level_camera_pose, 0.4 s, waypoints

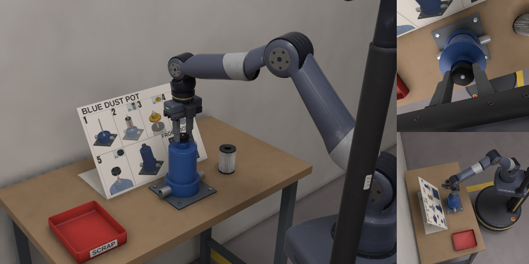R -34 665 1305, 0 100 0, 79 0 61, 35. Camera 866, 1 45 89, 100 -2 0
R492666576500600500579500561035

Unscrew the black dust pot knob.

R492666576500600500579500561050
